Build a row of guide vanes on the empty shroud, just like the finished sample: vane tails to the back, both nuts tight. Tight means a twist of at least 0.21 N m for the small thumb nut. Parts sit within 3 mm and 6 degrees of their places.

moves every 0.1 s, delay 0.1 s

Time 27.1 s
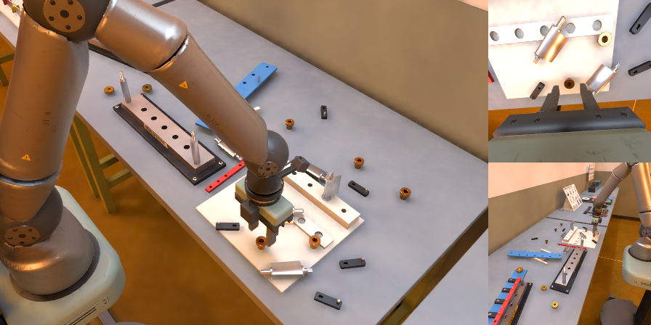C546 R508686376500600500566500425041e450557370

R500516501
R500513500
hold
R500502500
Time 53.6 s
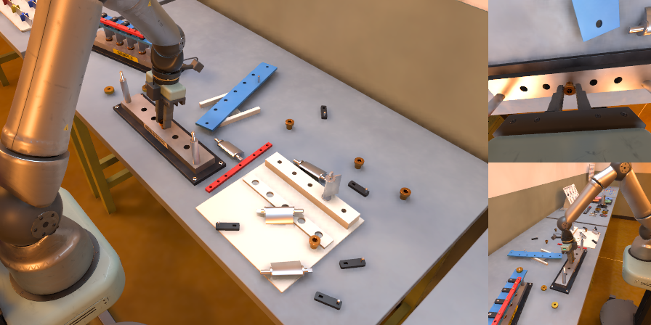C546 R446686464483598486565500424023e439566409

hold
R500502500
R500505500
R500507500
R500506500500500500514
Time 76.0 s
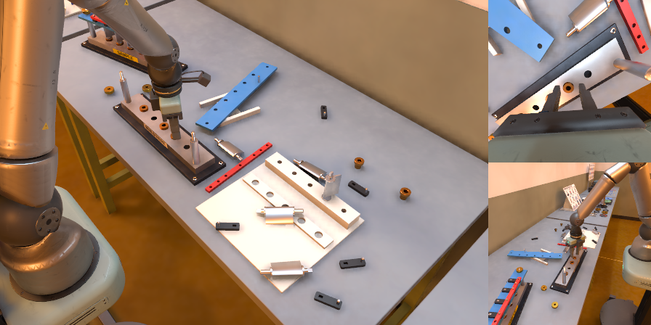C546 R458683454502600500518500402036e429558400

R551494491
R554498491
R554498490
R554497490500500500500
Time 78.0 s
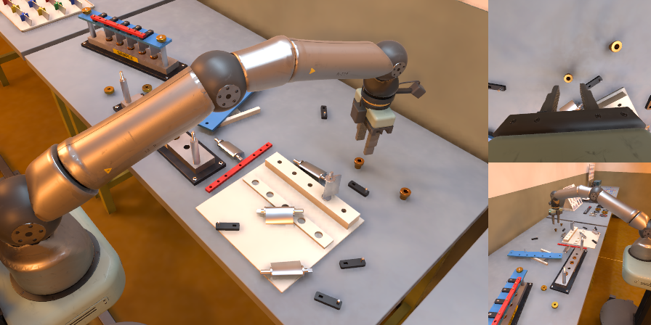C546 R570679434500600500519500402040e489607397

R501503500500500500500
hold
hold
hold
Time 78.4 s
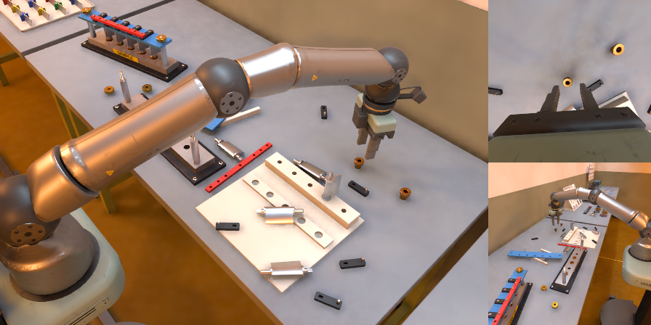C546 R571682434500600500519500402040e490609397

R498508502
R496517503
R496521502
R497520501
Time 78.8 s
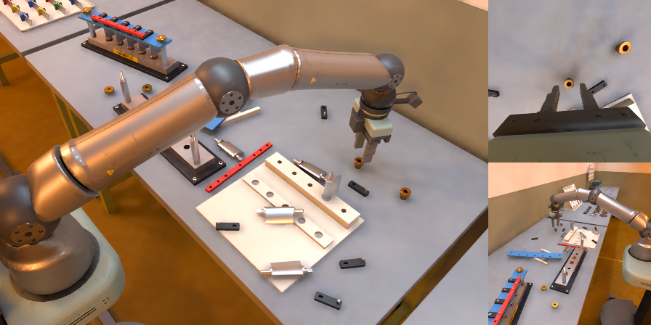C546 R570687434500600500519500402040e489609398

R498518501
R500513501
R500507500
hold
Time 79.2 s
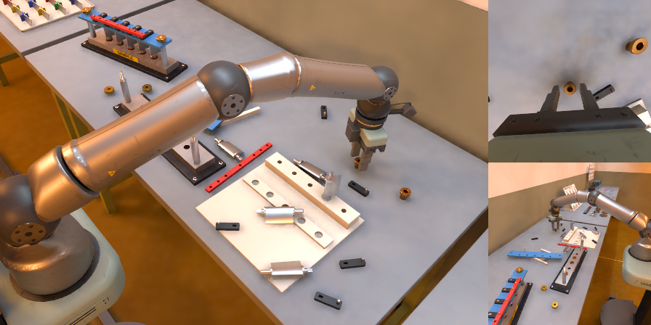C546 R570693435500600500519500402040e490611399

hold
R500500499500500500460
hold
hold
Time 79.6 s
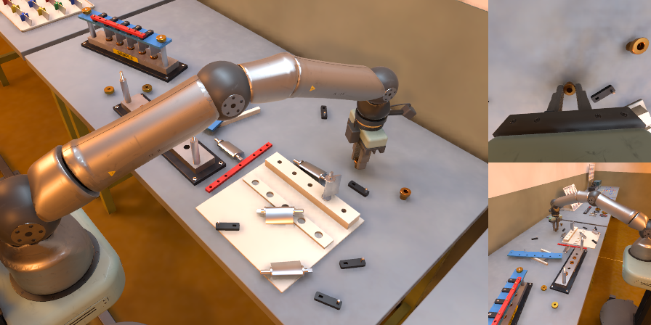C546 R569694434500600500519500402023e490611399

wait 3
R500494500
R500489500
R500487500
R500488500
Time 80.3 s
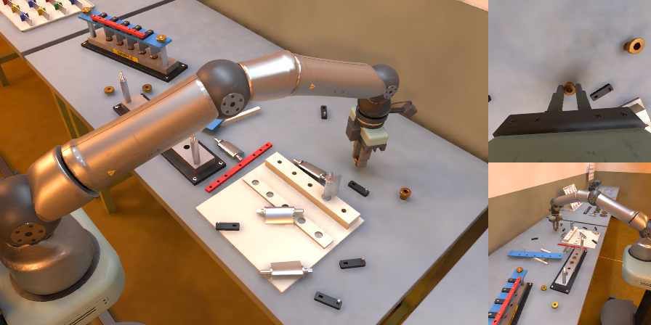C546 R569691434500600500519500402023e490610398

R500493500
R500498500
hold
hold
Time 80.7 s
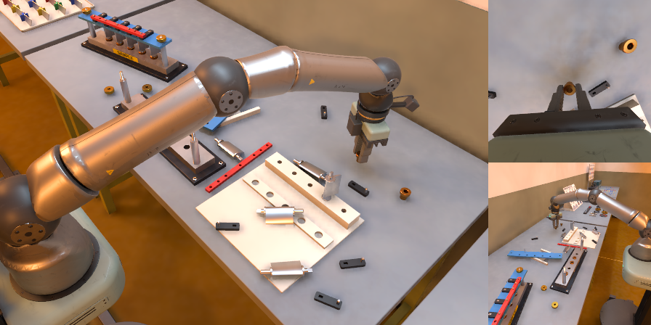C546 R569688435500600500519500402023e489609398

R498492501
R494485502
R480484506500499500500
R465488511500498500500
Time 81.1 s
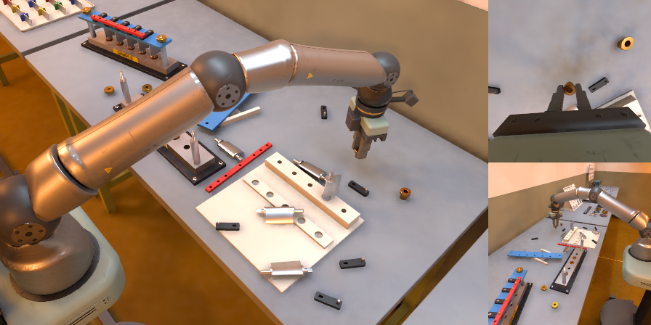C546 R567684435500600500519500402023e488606398

R455492514500497500500
R452496514500497500500
R450498514500497500500
R450498515
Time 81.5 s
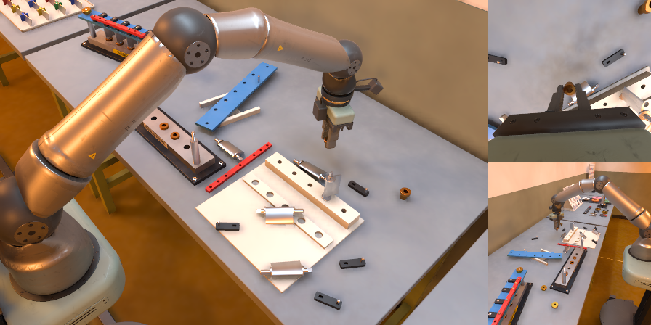C546 R547681441501600500524500403023e476588400

R451498515500498501500
R451498515500497501500e476478500
R450498515500497500500e476479500
R450498515499497500500
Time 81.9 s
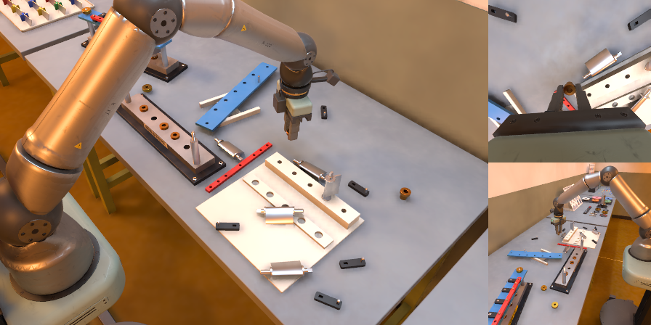C546 R525680448501600500528500404023e464576401

R451498515499497501500
R451498515500497501500
R451498514500497500500
R451499514500498500500
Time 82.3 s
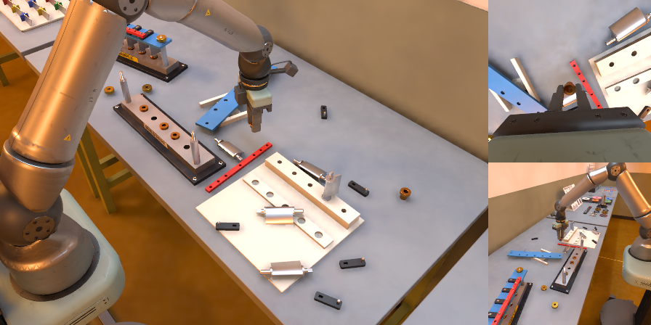C546 R502680455500600500532500405023e453569402

R451499515500498501500
R451498515500497501500
R450498515500497500500
R450499515500497500500
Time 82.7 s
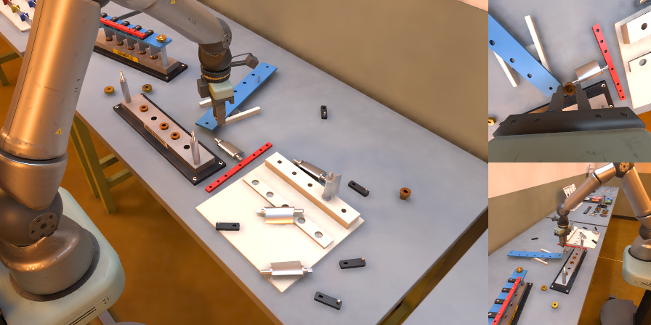C546 R480679461500600500536500407023e442564403

R451498515500497500500
R451498515500497500500
R451498515
R451500514500498501500
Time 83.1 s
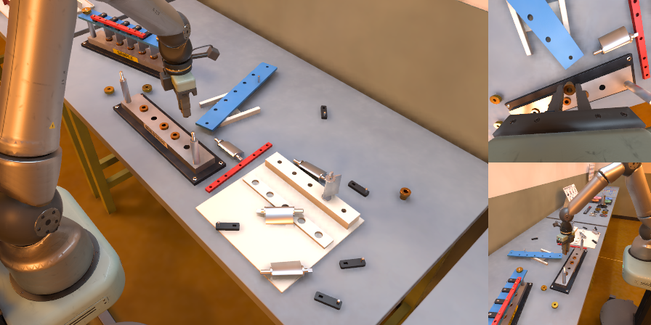C546 R458678468501600500540500408023e432561404

R454503514500497501500
R460507512500497500500
R475513507
R490515503
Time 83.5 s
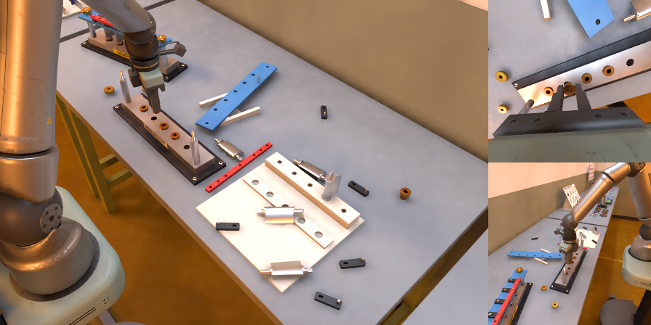C546 R439681473501600500543500410023e425561407

R498510501
hold
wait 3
R500500499
R500501499
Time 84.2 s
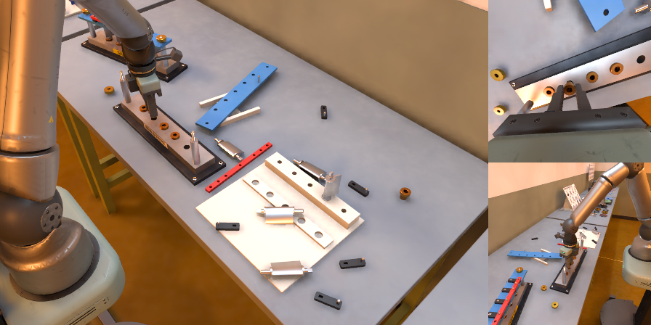C546 R438684474500600500543500410023e425562410

R499503499
R500504500
R500504500
R500504500
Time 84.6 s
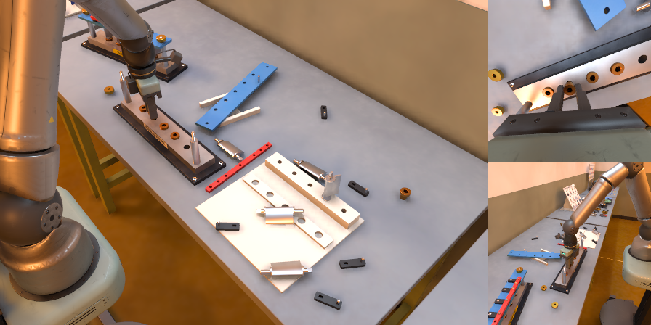C546 R438686473500600500543500410023e425563411

hold
R500501500
hold
hold
R500503500
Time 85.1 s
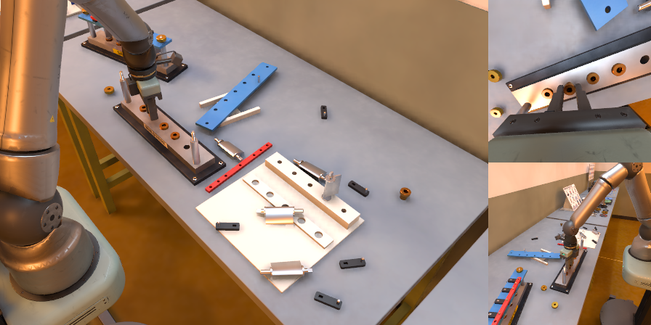C546 R438687473501600500543500410023e425563411

R500506500
R500507500
R500507500500500499514
hold
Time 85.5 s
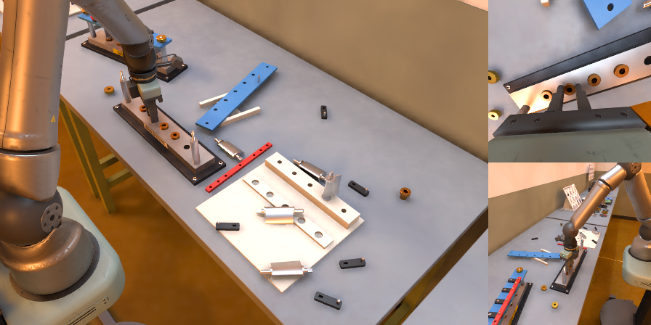C546 R438689473501600500543500410023e425564412

hold
hold
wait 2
R500493499
R503484498
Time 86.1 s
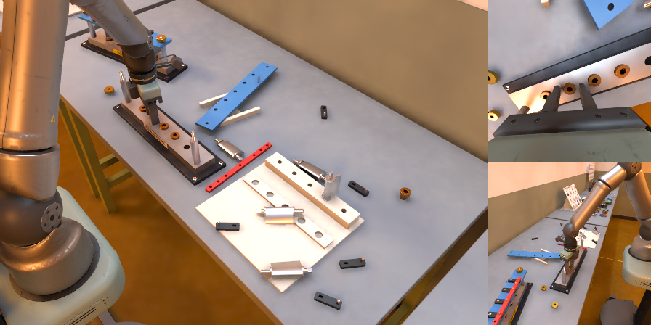C546 R438689473501600500543500410037e425564413

R516480493500502500500
R531481488500503499503
R542488482500504498500
R547495480500504498500
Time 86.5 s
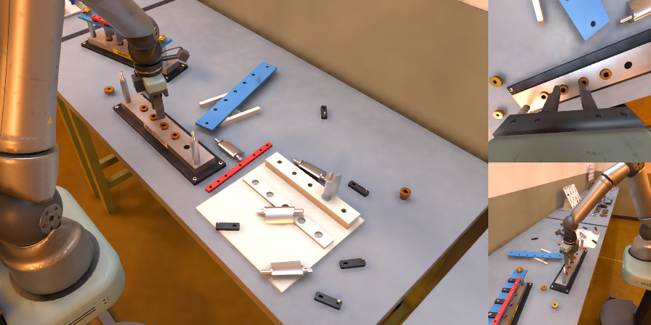C546 R445681470502600500541499409038e426561407

R550498479500505498500
R550498479500505498500
R549498479500505498500
R550499479500505498500
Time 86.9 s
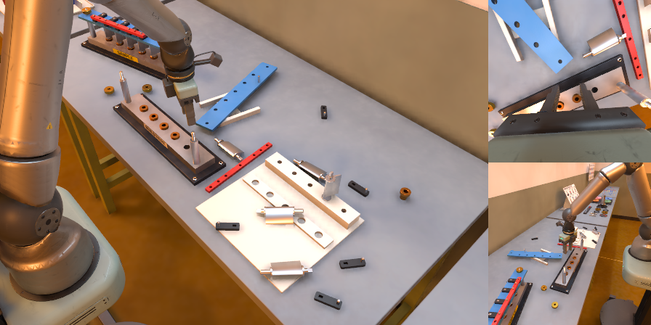C546 R467680461505600500534499406040e432560402

R551498479500505498500
R550498479500505498500
R550499479500504498500
R550498479500504498500
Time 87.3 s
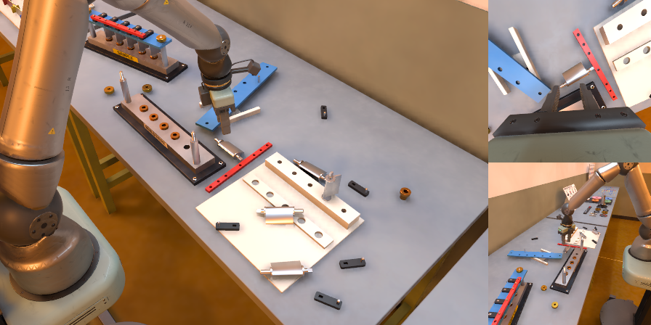C546 R489679452507600500527498404040e440561400

R550497478500505498500
R549498479501505498500
R550498479501505497500
R550499479500505497500
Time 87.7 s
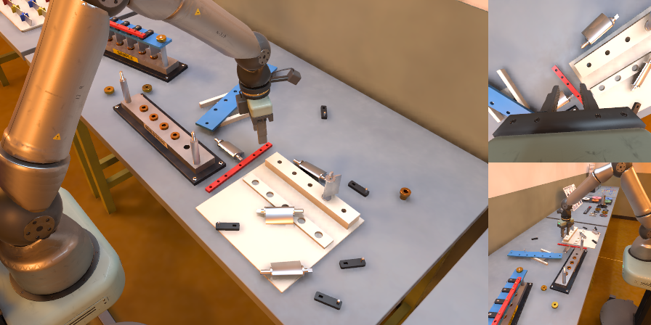C546 R512678442510600500520498402040e449564398

R550498479500505498500
R550498479501505498500
R550498479501505498500
R550498479500504498500
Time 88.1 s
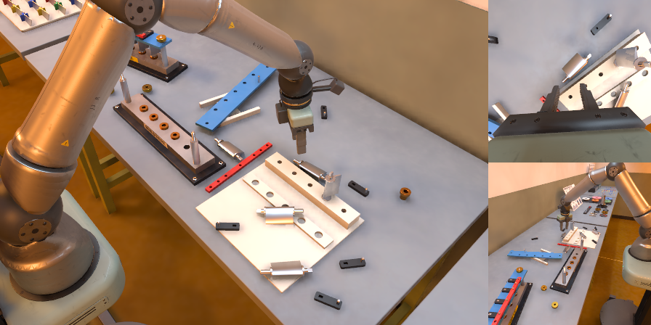C546 R534677433513599500512498401040e460570396

R550498479500504497500
R550498478501505497500
R550498479501505498500
R550499479501505498500
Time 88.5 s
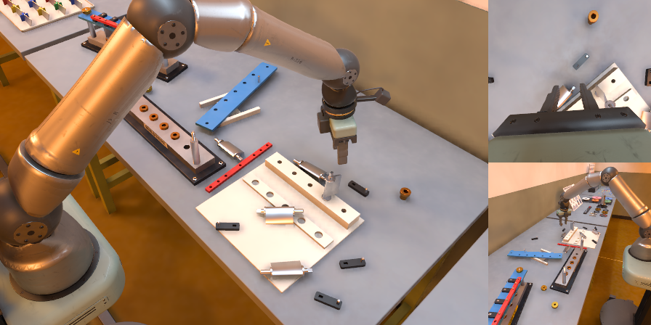C546 R557676423516599499505498400040e472579393

R549499479501505497500
R549499479501505497500
R547502481500504498500
R542507483500503498500
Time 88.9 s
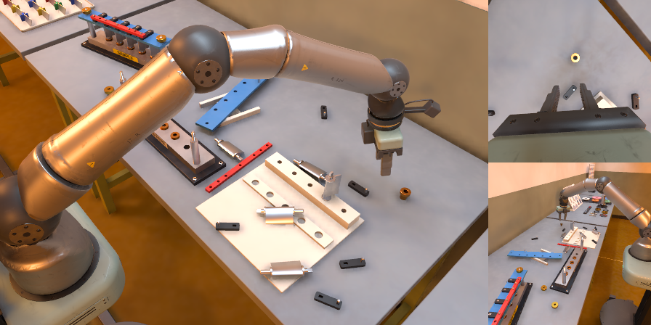C546 R579676414519598499497500400040e484593390

R527512489500502498500
R511515495
R503510499500501499500
hold
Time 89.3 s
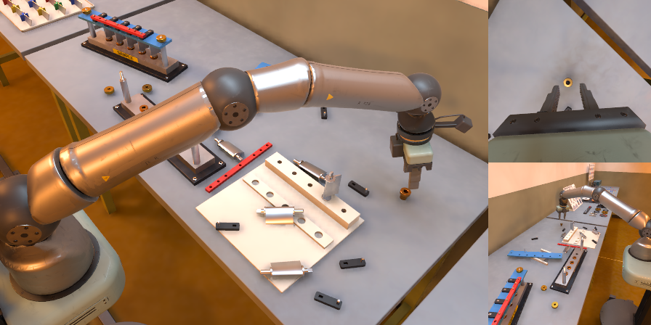C546 R591681409520598498494499400040e493608388

hold
hold
hold
R500508502
R500516503
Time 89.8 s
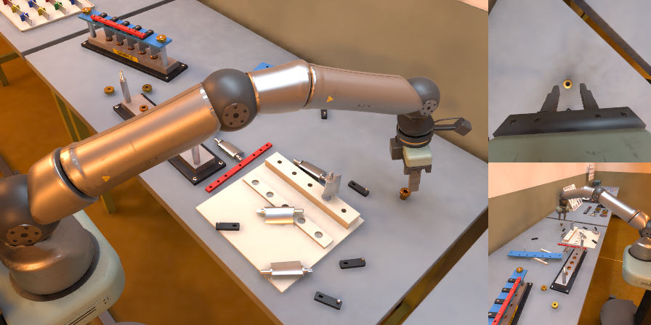C546 R592681408521598498493500400040e493608388

R501521503
R502521502
R502517501
R502513500
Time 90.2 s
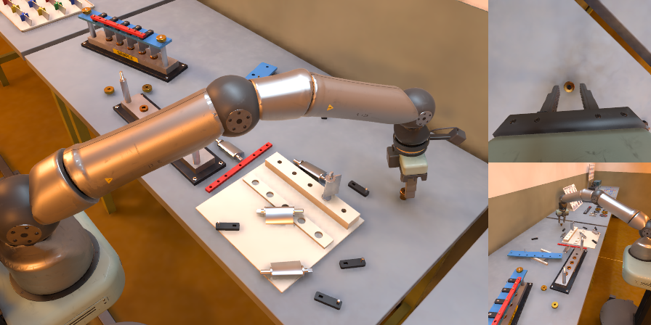C546 R592690409521598498493499400040e494612389

R502506500
hold
hold
R500500500500500500460
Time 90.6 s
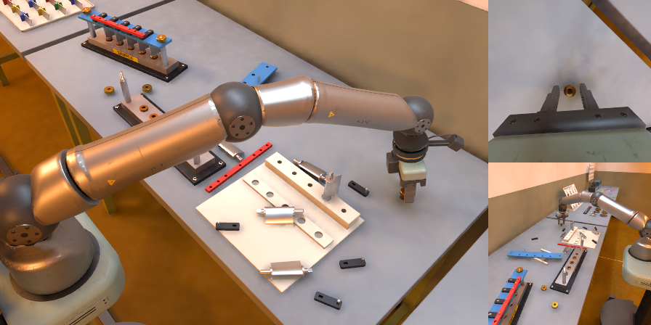C546 R593693410521598498493500400040e495615389

hold
hold
hold
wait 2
R500495500
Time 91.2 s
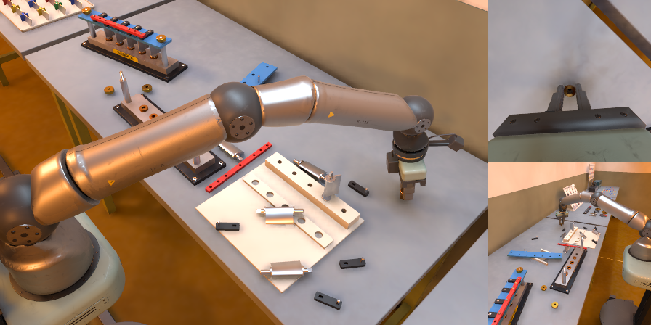C546 R593693410521598498493500400023e495615389

R500489500
R500487500
R500488500
R500493500
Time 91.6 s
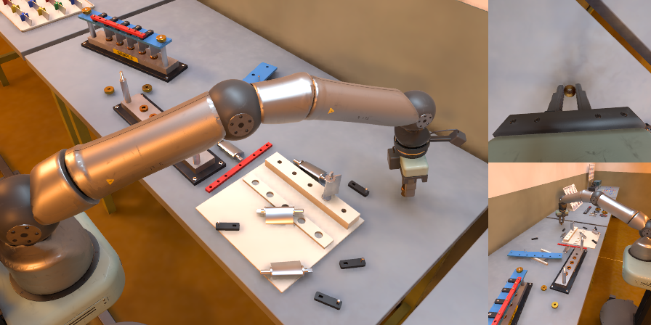C546 R593689410521598498493500400023e495613388

R500497500
hold
hold
R498492500
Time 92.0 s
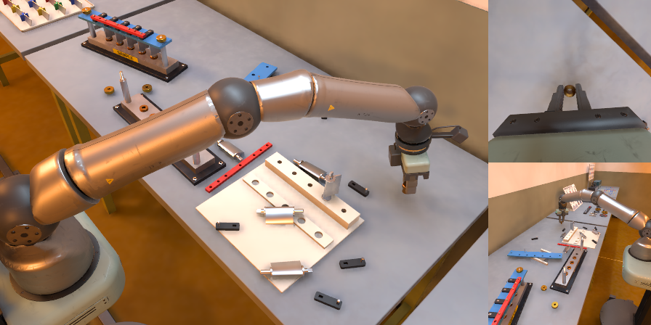C546 R593687410521598498493500400023e495612388

R494484502
R479482506
R463486510
R454489512
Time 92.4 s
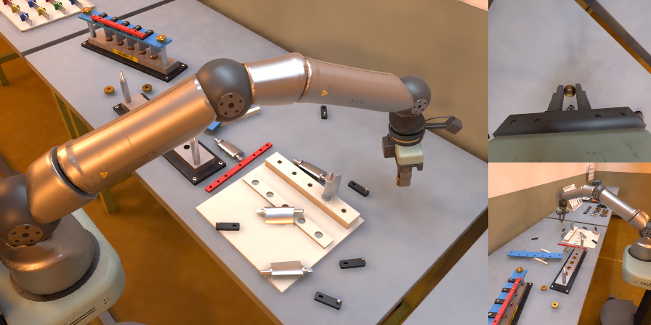C546 R586682412521598498493500400023e491604389

R451492513
R449494514e468460503
R449494514
R450495514
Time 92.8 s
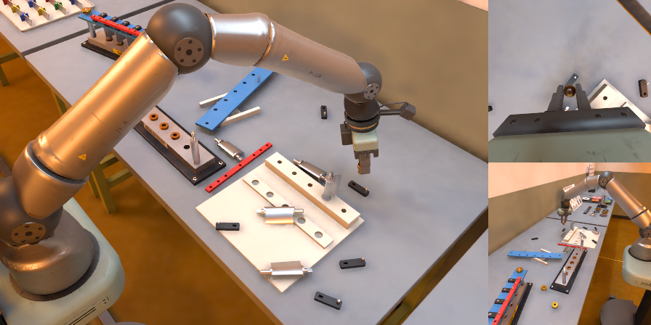C546 R564678417521598498493500400023e476583392

R450495514
R449494514
R449494514
R450495514
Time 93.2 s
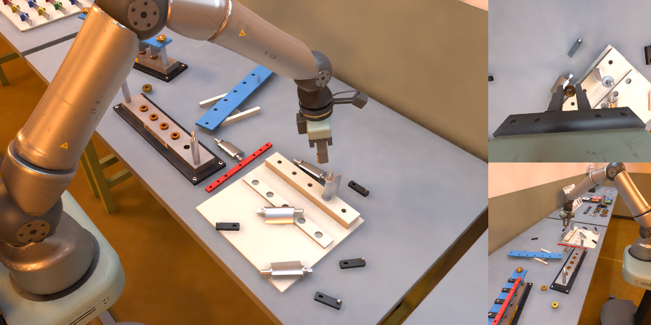C546 R538675425521598498493500400023e457567394

R451495513
R450495513
R450494514
R450494514500500500500
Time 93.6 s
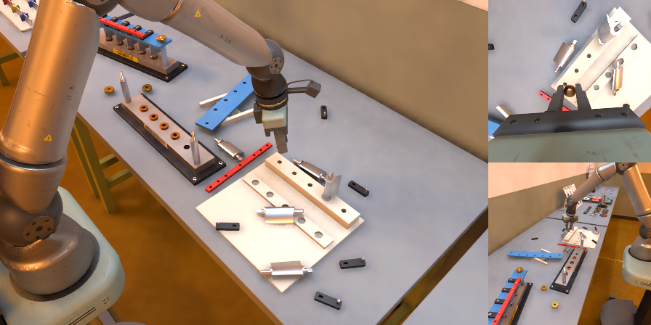C546 R519673430521598498493500400023e447561394

R450495514
R450495514
R450494514
R450494514
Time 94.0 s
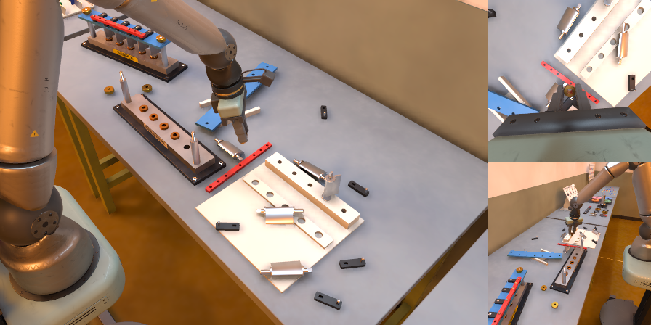C546 R496671436522598498493500400023e433555392

R450495514500501500500
R450500514
R452506513
R462519511
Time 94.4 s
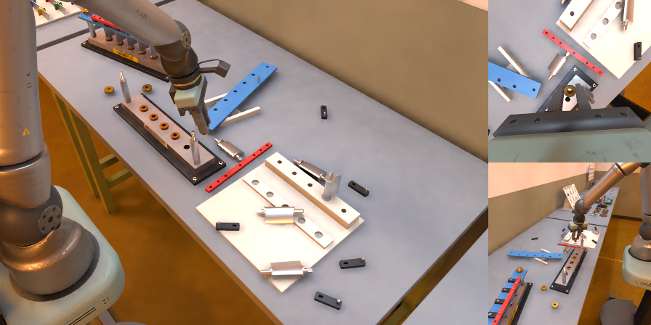C546 R474670442522598498492500400023e422552389

R473531508
R485531505
R494522501
R499511499
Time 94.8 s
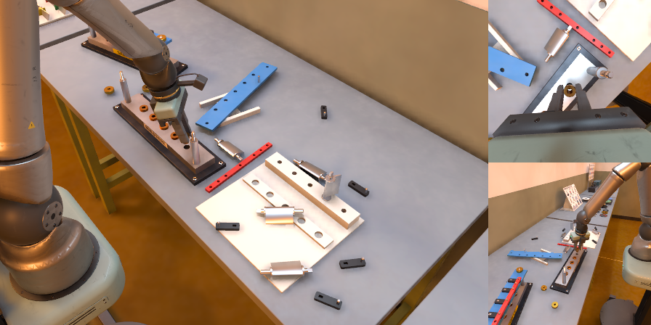C546 R463682445522598498492500400023e421554396

R501503500
hold
R500500500
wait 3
R500501501
R501502502
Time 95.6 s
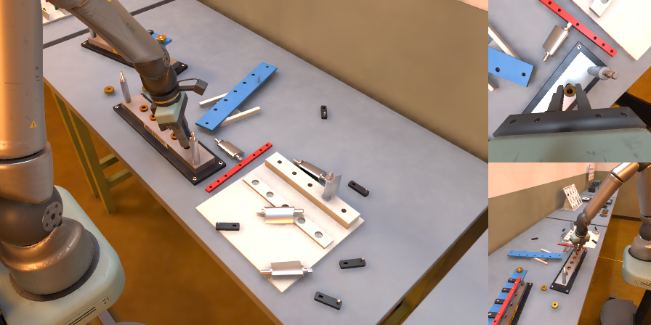C546 R463683445522598498492500400023e421555398

R501503501
R500503500
R500504500
R500504500
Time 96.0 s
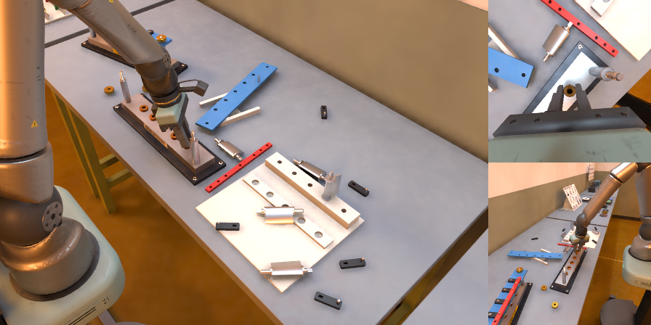C546 R464685445522598498492500400023e421556399

hold
R500501500
hold
hold
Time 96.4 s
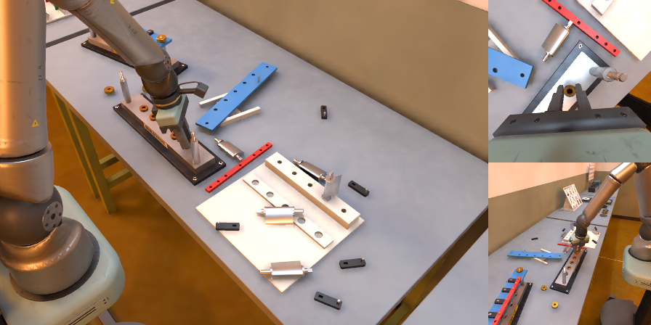C546 R464686445522598498492500400023e422556400

R500503500
R500506500
R500507500
R500506500500500500514
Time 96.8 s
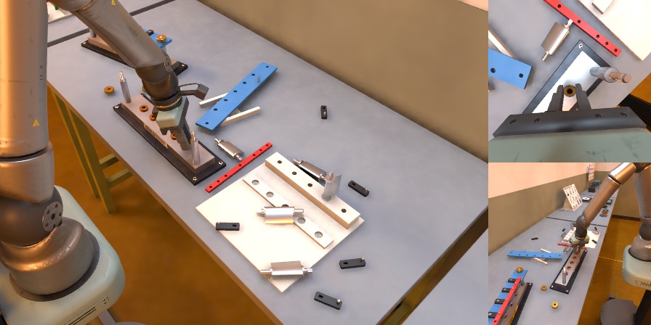C546 R464688445522598498492500400023e422557402

R500504500
hold
hold
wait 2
R500493499
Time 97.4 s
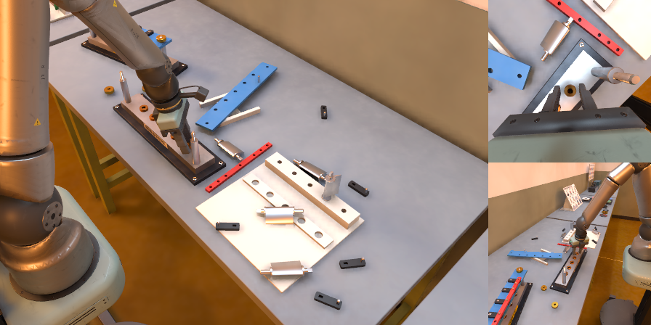C546 R464689446522598498492500400036e422558403

R500482499
R500466500
R501456499500499500500
R507452496500498501500
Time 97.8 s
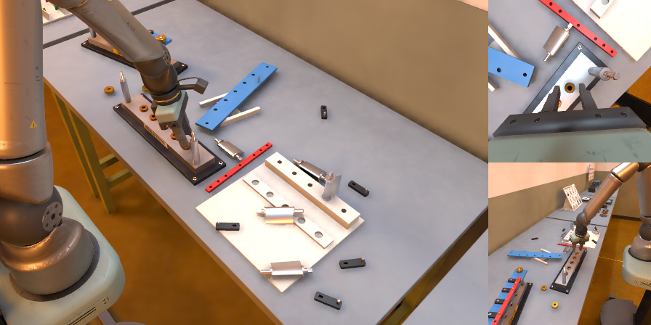C546 R464680445522598498492500400037e421554396

R515453493499496501500
R525461488499493502500
R533470484499491503485
R540482480498489503500
